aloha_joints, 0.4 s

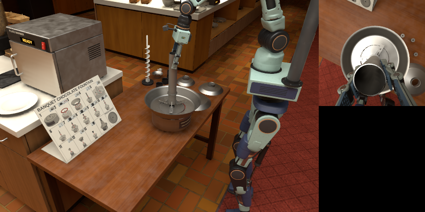R joints -31 17 -23 117 18 37 -32, 484 105 378, 18 10 -98, 48 -88 0, 43. Torso joints 453. Base. Camera 151 1313 923, 27 -80 -54, -95 -33 1
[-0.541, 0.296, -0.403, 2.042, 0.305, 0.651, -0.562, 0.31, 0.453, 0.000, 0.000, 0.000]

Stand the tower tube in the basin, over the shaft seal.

[-0.538, 0.298, -0.400, 2.049, 0.310, 0.642, -0.567, 0.22, 0.453, 0.000, 0.000, 0.000]
